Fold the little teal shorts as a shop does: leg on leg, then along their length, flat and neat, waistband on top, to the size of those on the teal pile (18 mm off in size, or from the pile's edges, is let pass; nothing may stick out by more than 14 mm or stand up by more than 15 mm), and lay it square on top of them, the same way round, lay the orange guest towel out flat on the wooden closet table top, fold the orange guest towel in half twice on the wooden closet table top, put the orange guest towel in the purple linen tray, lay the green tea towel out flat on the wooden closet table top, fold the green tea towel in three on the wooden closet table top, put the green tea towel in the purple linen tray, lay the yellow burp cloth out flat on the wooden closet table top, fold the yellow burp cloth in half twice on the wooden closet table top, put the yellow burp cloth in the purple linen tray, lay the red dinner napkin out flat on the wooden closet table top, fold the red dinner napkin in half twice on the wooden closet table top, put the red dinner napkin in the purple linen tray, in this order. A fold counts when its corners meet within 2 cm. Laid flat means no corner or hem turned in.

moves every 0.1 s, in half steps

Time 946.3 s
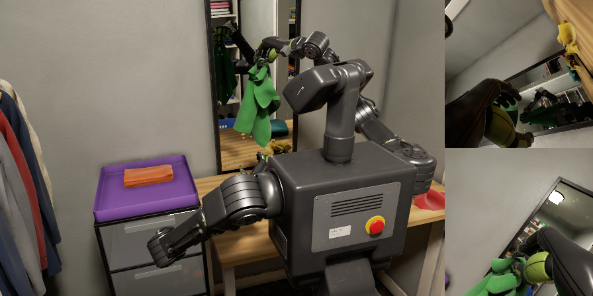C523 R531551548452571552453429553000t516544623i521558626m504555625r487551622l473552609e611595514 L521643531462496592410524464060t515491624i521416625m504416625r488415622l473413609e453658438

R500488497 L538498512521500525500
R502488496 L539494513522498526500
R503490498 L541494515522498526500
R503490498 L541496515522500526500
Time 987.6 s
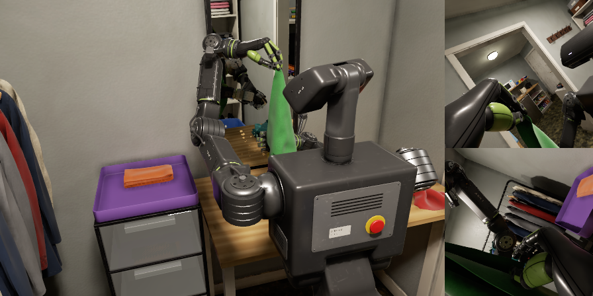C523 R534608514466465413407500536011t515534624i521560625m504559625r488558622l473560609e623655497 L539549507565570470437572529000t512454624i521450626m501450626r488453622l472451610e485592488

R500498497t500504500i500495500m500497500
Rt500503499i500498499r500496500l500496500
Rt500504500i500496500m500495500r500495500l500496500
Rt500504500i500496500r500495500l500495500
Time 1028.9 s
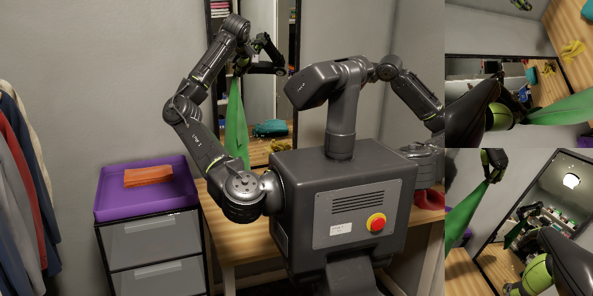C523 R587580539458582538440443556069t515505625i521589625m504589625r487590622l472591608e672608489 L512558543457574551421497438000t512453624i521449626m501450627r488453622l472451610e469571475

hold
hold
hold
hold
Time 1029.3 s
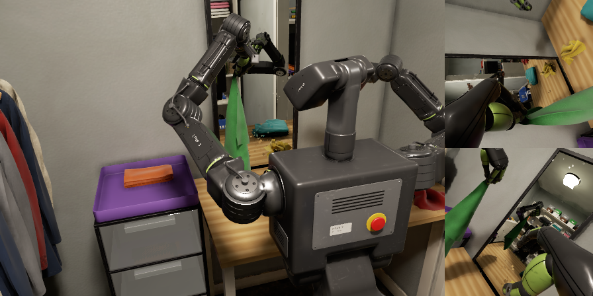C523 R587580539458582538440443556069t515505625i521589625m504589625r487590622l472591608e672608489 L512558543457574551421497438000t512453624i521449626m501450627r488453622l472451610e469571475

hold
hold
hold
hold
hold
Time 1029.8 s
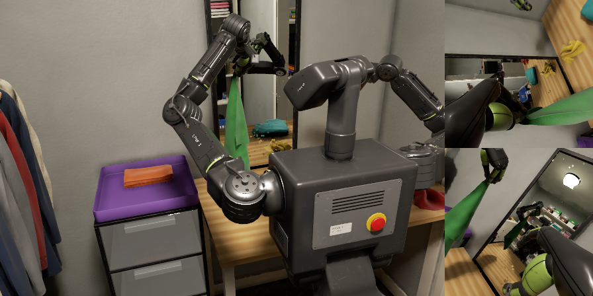C523 R587580539458582538440443556069t515505625i521589625m504589625r487590622l472591608e672608489 L512558543457574551421497438000t512453624i521449626m501450627r488453622l472451610e469571475

hold
hold
hold
hold
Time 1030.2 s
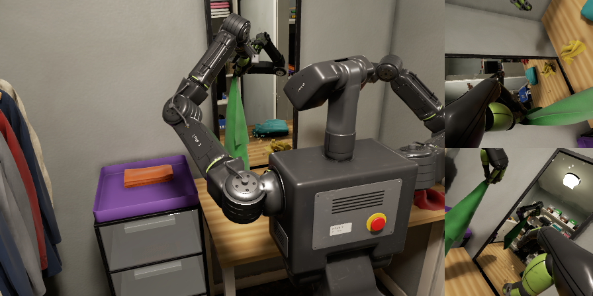C523 R587580539458582538440443556069t515505625i521589625m504589625r487590622l472591608e672608489 L512558543457574551421497438000t512453624i521449626m501450627r488453622l472451610e469571475

hold
hold
hold
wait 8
R494510505502504506500 L498498497501498502500
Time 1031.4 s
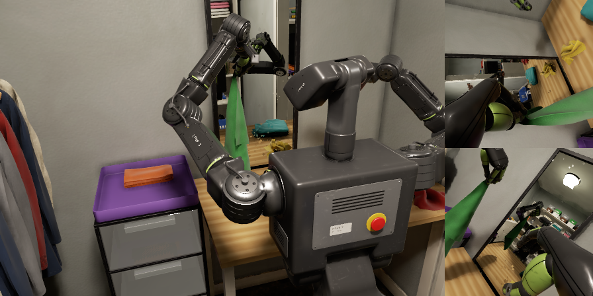C523 R587580539458582538440443556069t515505625i521589625m504589625r487590622l472591608e672608489 L512558543457574551421497438000t512453624i521449626m501450627r488453622l472451610e469571475

R487522512502508513500 L497496500501496502500
R479536518501510522500 L500496503500494500500
R474544522501512529500 L499498506500492500500
R471548518501514532500 L499498506500490500500
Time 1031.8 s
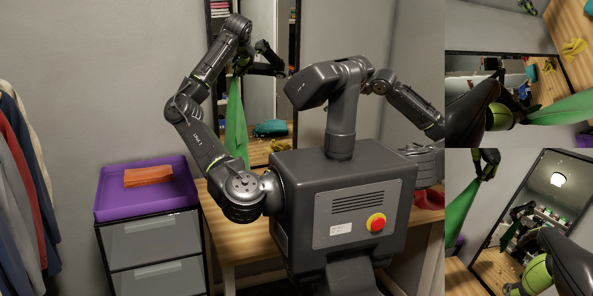C523 R582587543449575542454434560069t515505625i521589625m504589625r487590622l472591608e674614486 L512558544455574549424497435000t512453624i521448626m501450627r488453622l472451610e470571475

R468548514501516532500 L500498503500490500500
R467546509501514532500 L500498503500492500500
R468542506501514532500e480562500 L500498503501492502500
R468540506502516530500 L500498503500492500500
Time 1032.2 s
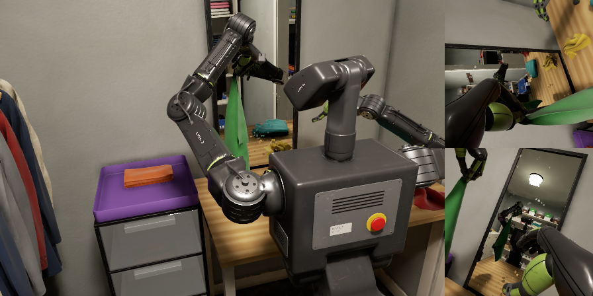C523 R576597546438561549477426564069t515505625i521589625m504589625r487590622l472591608e672626484 L512558545451574546429496430000t512453624i521448626m501450627r488453622l472451610e472569476

R468538504502516530500 L502498503500492500500
R468536501501514532500 L502498503502490499500
R467534499501514532500 L501500502503490500500
R467530499501516529500 L500500500500490500500
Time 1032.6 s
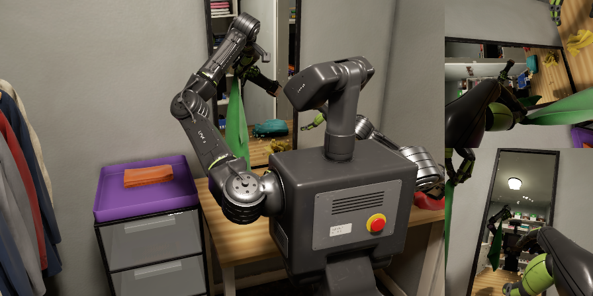C523 R569605548431545556502423564069t515505625i521589625m504589625r487590622l472591608e660647484 L512558547448574543434497425000t512453623i521448626m501450627r488453622l472451610e474569476

R466528498501516529500 L501498502500490500500
R468526494501516532500 L501498502500490500500
R469526488501516532500e404586454 L503498500501488502500
R467524479502516530500 L506498501501488502500
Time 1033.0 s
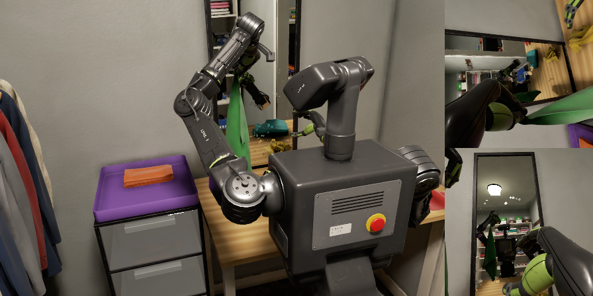C523 R562610547429529564527427563069t515505625i521589625m504589625r487590622l472591608e641667476 L513558547445574538440497420000t512453623i521448626m501450627r488453622l472451610e477567477

R467524475502514530500 L507498500500488500500
R466522468501514532500e401556426 L507498500502488499500
R466518463501516532500e412540428 L510498500502488499500
R467516462501516532500e418530429 L510500500500486500500
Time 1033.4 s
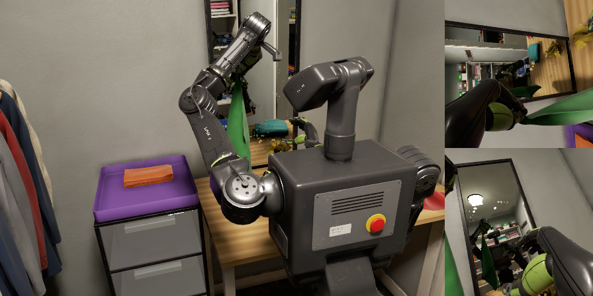C523 R555615541432512572550436558069t515505625i521589625m504589625r487590622l472591608e620679461 L515558548442574534447497415000t512453624i521448626m501450627r488453622l472451610e481566477

R467518462500516530500e424520429 L512500499500486500500
R466516463501514529500e431512439 L514498499501488502500e522486499
R462510466502514530500t500504500i500495500m500495500r500496500l500495501e440504455 L516496498501486502500e522480496
R460508465501514532500e446498473 L520498497500484500500e530482498
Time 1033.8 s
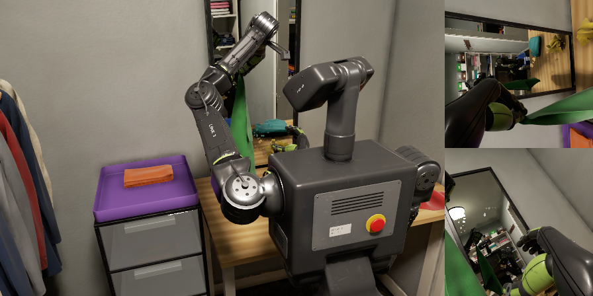C523 R548618534439497579569449551068t515505625i521588625m504588625r487589622l472590609e605682447 L517559548438574527456497410000t512453623i521448626m501450627r488453622l472451610e486563477

R461506467501514529500t500501500i500499500m500499500r500496500e458496493 L520500497500482500500e532482496
R476502478501510519500t500505500i500497500m500499500e495494531 L515500497500488500500
Rt500502500i500499500m500499500e530492565
Rt500505500i500496500m500498500e545488579
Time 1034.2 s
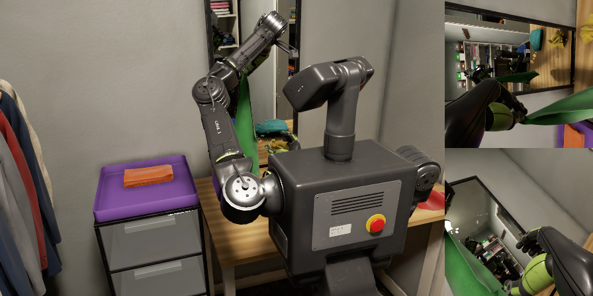C523 R542619529446488584579460545060t515510625i521584625m504585625r487585622l472586609e603681452 L520559547437574522464497407000t512453623i521448626m501450627r488453622l472451610e490560477

Rt500499500i500500501m500499500e545482581 L502498499
Rt500499500e542476581
Ri500501500e536470580
R499498498e531464576
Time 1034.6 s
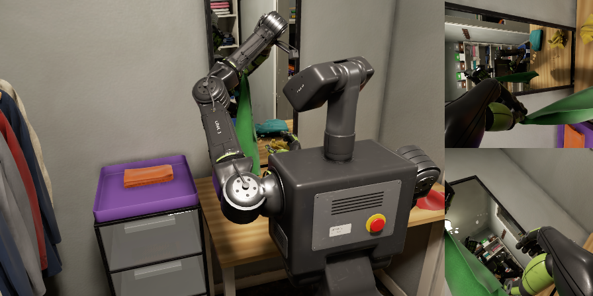C523 R543619529446488583579460546059t515510625i521584626m504584625r487585622l472586609e612676469 L520559548437574522464497407000t512453623i521448626m501450627r488453622l472451610e490560477

R498498497500500500500t500503500i500498500m500496500r500497500l500497500e525460571 L500498497500498500500
R486502488500504510500t500504500i500495500m500495500r500495500l500496500e487476539 L510498497500492500500
R468504476501510522500t500505500m500495500r500495500l500496500e440498499 L525500497500484500500
R462504471501512524500t500504500i500496500m500495500r500495500l500496500e426508480 L528498494501482502500
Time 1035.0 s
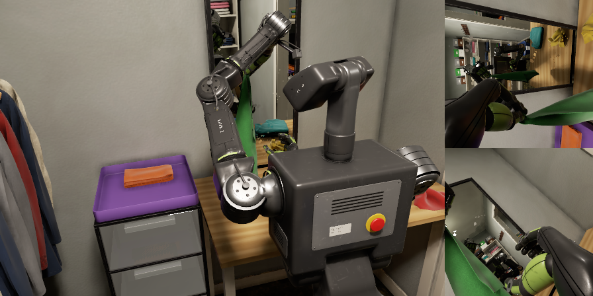C523 R540619527450484585584466543052t515513625i521580626m504580625r487581622l473582609e609671478 L522559548436574518469496405000t512453623i521448626m501450627r488453622l472451610e494559477

R468504474500510520500t500504500i500496500r500496500l500496500 L522498493501486502500
R484502485m500499500 L512498496502492499500
R495498494t500501500m500499500l500499500
R499498498501500502500t500501500 L502498499
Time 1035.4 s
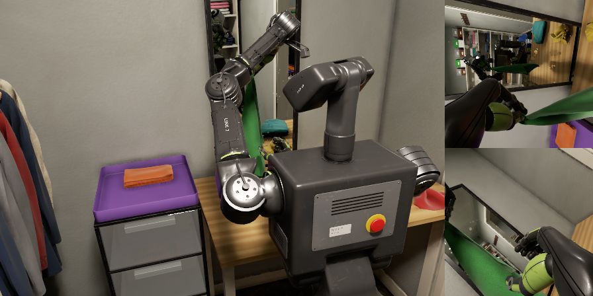C523 R536620524456480587588474539045t515517625i521576626m504577625r487577622l473579609e600672475 L525559547435574514476497403000t512453624i521448626m501450627r488453622l472451610e499559477

hold
R500498497500500500500
hold
hold
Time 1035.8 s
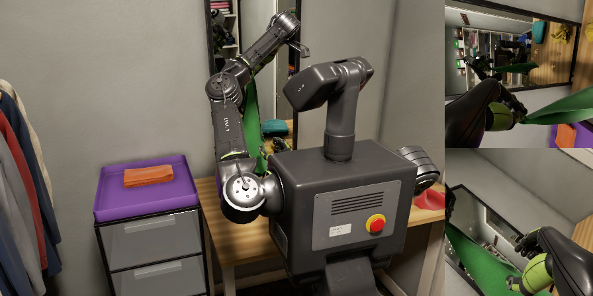C523 R535620524456479587589474538044t515517625i521576626m504576625r487577622l473579609e600672474 L525559547435574514476497403000t512453623i521448626m501450627r488453622l472451610e499559477

hold
hold
hold
hold
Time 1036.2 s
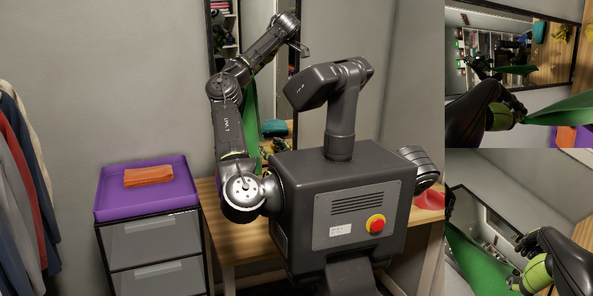C523 R535620524456479587589474539044t515517625i521576626m504576625r487577622l473579609e600672475 L525559547435574514476497403000t512453624i521448626m501450627r488453622l472451610e499559477

hold
hold
hold
hold
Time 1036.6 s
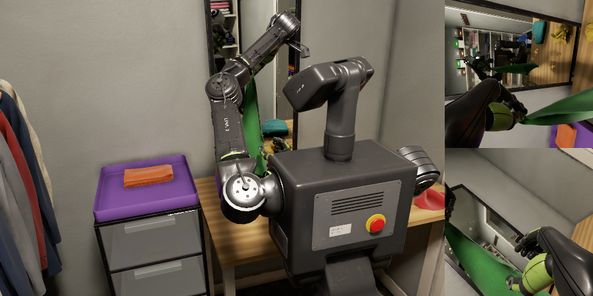C523 R535620524456479587589474539044t515517625i521576626m504576625r487577622l473579609e600672475 L525559547435574514476497403000t512453623i521448626m501450627r488453622l472451610e499559477

hold
hold
hold
hold
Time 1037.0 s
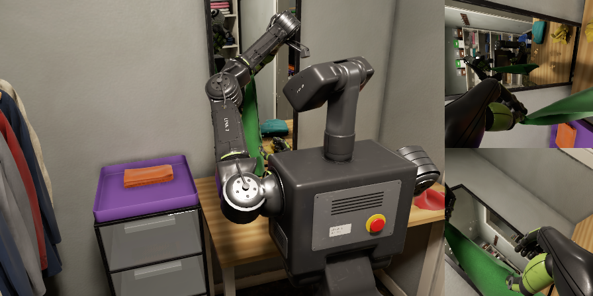C523 R535620524456479587589474539044t515517625i521576626m504576625r487577622l473579609e600672475 L525559547435574514476497403000t512453623i521448626m501450627r488453622l472451610e499559477

hold
hold
hold
hold
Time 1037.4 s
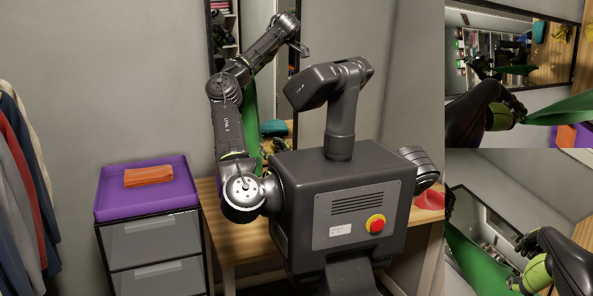C523 R535620524456479587589474539044t515517625i521576626m504576625r487577622l473579609e600672475 L525559547435574514476497403000t512453623i521448626m501450627r488453622l472451610e499559477

hold
hold
hold
hold
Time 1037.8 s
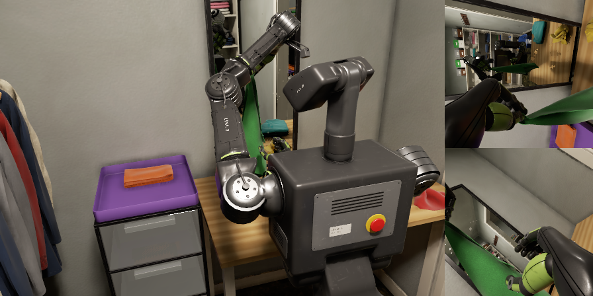C523 R535620524456479587589474539044t515517625i521576626m504576625r487577622l473579609e600672475 L525559547435574514476497403000t512453623i521448626m501450627r488453622l472451610e499559477

hold
hold
hold
hold
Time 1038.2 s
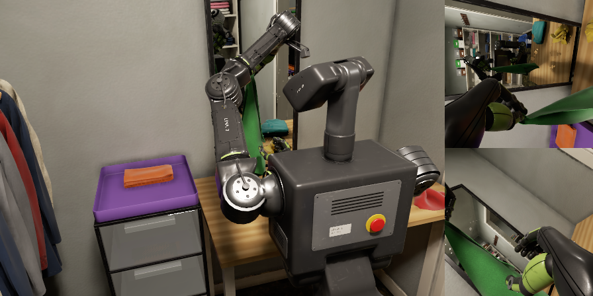C523 R535620524456479587589474539044t515517625i521576626m504576625r487577622l473579609e600672475 L525559547435574514476497403000t512453623i521448626m501450627r488453622l472451610e499559477

hold
hold
hold
hold
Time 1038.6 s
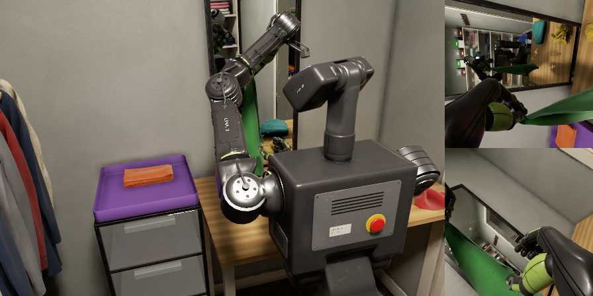C523 R535620524456479587589474539044t515517625i521576626m504576625r487577622l473579609e600672475 L525559547435574514476497403000t512453624i521448626m501450627r488453622l472451610e499559477

hold
hold
hold
hold
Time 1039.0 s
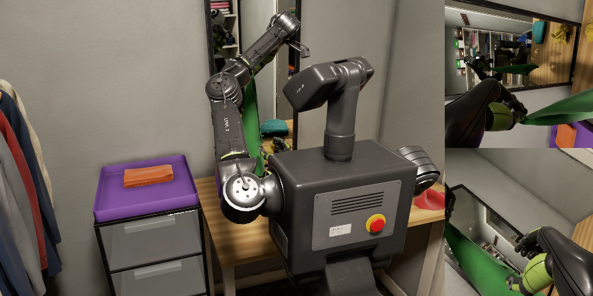C523 R535620524456479587589474539044t515517625i521576626m504576625r487577622l473579609e600672475 L525559547435574514476497403000t512453623i521448626m501450627r488453622l472451610e499559477

hold
hold
hold
hold
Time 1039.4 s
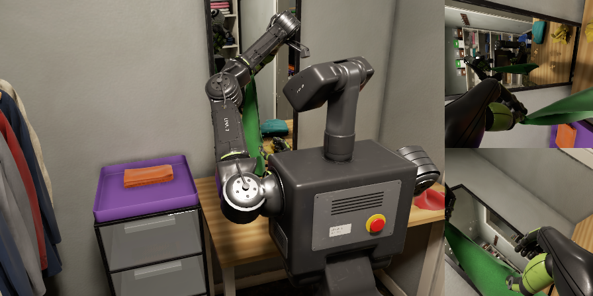C523 R535620524456479587589474539044t515517625i521576626m504576625r487577622l473579609e600672475 L525559547435574514476497403000t512453623i521448626m501450627r488453622l472451610e499559477

R498496504
R498496511t500501500i500499500r500499500l500499500
R496496518
R495498524t500502500i500499500r500498500
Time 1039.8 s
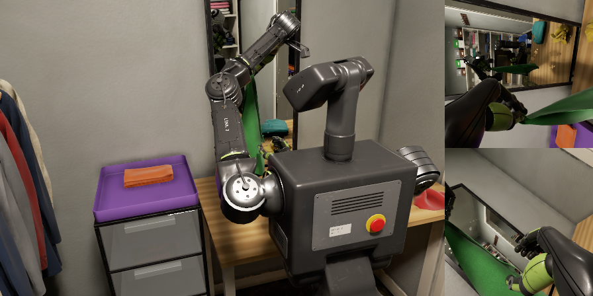C523 R535620526456479587589474538043t515518625i521575626m504576625r487577622l473578609e600672475 L525559547435574514476497403000t512453623i521448626m501450627r488453622l472451610e499559477

R493498525t500501500m500499500l500499500
R492498523i500499500
R494496519t500501500m500499500
R495496516i500499500r500499500l500499500
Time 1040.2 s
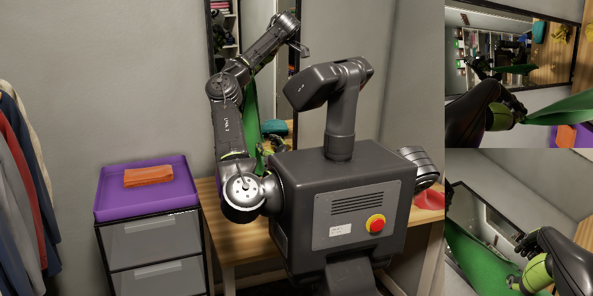C523 R533619532456479587589474538041t515519625i521575626m504575625r487575622l473577609e599670477 L525559547435574514476497403000t512453623i521448626m501450627r488453622l472451610e499559477

R495498514t500506499i500497499m500499499
R497498510t500504500i500497500m500496500r500497500l500496500
R498498507t500504499i500497500m500499500
Rt500503500i500497500m500497500r500495500l500497500
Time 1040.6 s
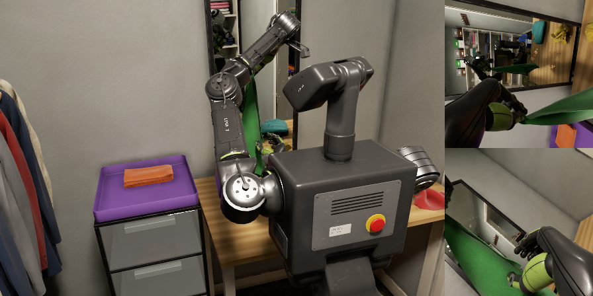C523 R532619535456479587589474539034t515523624i521572625m504572625r487573622l473574609e598669478 L525559547435574514476497403000t512453624i521448626m501450627r488453622l472451610e499559477

R497498500t500503500i500495500m500495500r500494500l500496500
Rt500508500i500495500m500490500r500494500l500494500
R499498498t500503500i500495500m500494500r500494500l500496500
R500498500t500503500i500495500m500495500r500495500l500495500
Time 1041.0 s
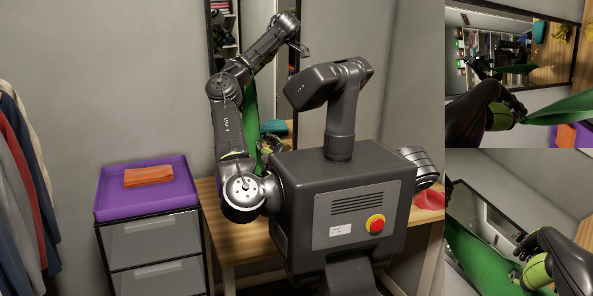C523 R532619535456479587589474539021t515529624i521566625m504565625r487566622l473569609e598669478 L525559547435574514476497403000t512453623i521448626m501450627r488453622l472451610e499559477

Rt500503500i500496500m500497500l500495500
Ri500499500m500499500
Ri500498500m500499500
Rt500504499i500496499m500498500
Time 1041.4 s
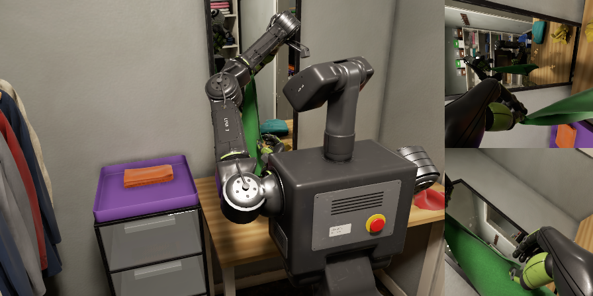C523 R532619535456479587589474539016t515532624i521563625m504562625r487562622l473564609e597669478 L525559547435574514476497403000t512453623i521448626m501450627r488453622l472451610e499559477

Rt500499500i500499500m500501500
Rt500504499i500498499m500499499r500495500l500496500
Rt499502501i500497501m500495500
Rm500496501
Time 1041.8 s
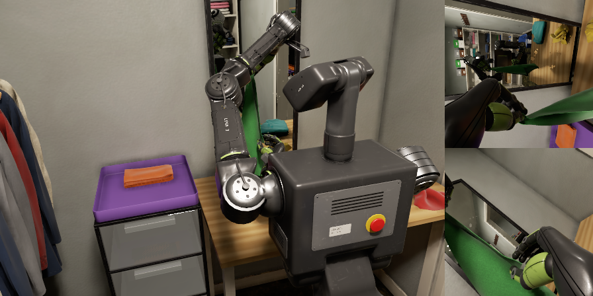C523 R532619535456479587589474539010t515535624i521559625m504561625r487559622l472561609e597669478 L525559547435574514476497403000t512453624i521448626m501450627r488453622l472451610e499559477

Rt500502501m500496501
Rt501506498i500496498m500499499l500499500
Rt500502500i500499500m500499500
Rt500504500i500495500m500495500r500494500l500494500
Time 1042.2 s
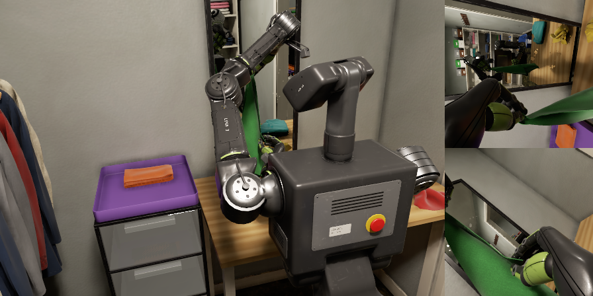C523 R532619535456479587589474539002t515539624i521555625m504557625r487557622l473559609e597669478 L525559547435574514476497403000t512453624i521448626m501450627r488453622l472451610e499559477

Ri500497501
Rt500504500i500494499m500494499r500494499l500494500
Rt500506500i500493499m500494500r500494499l500494500
Ri500493498m500494499
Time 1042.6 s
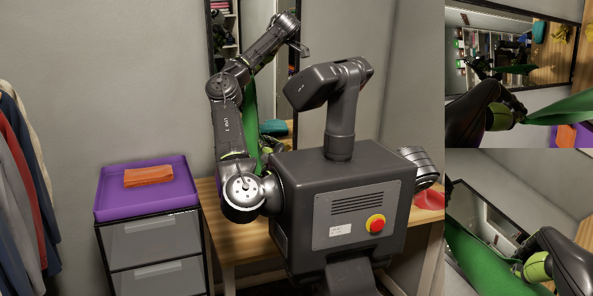C523 R532619535456479587589474539000t515538626i522553626m504552627r487549621l472551610e598669478 L525559547435574514476497403000t512453624i521448626m501450627r488453622l472451610e499559477

Rt500504499i500495499m500498499
Rt501513496i499492497m501496497
Rt501519493i498488496m501494497
Rt502524491i498487495m501493497
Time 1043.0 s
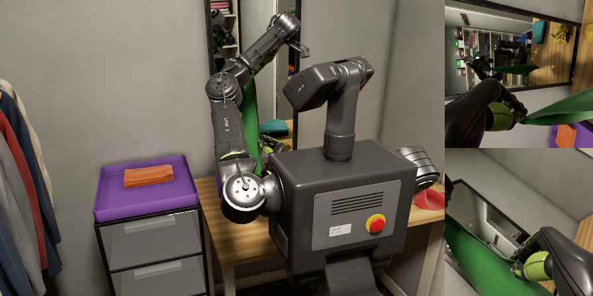C523 R532619535456479587589474539000t515538626i522553626m504552626r487547621l472549610e598669478 L525559547435574514476497403000t512453624i521448626m501450627r488453622l472451610e499559477

hold
hold
hold
hold
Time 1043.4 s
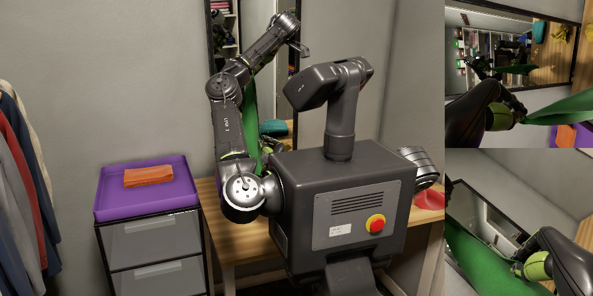C523 R532619535456479587589474539000t515538626i522553626m505552627r487547621l472549610e597669478 L525559547435574514476497403000t512453624i521448626m501450627r488453622l472451610e499559477

hold
hold
hold
R509494499500498493500 L495500496503500498500
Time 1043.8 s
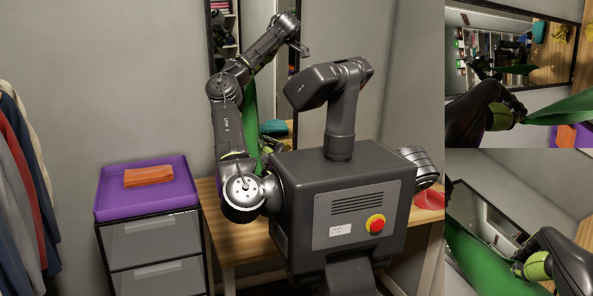C523 R532619535456479587589474539000t515538626i522553626m505552627r487547621l472549610e597669478 L525559547435574514476497403000t512453623i521448626m501450627r488453622l472451610e499559477

R519490499498496487500e532498514 L489502495505502494500e472500496
R530486503496494478500 L484504495507504490500e457498492
R535482504496492471500 L480504493508504487500e450504492
R538480504496492468500 L478506494508504484500e445514496
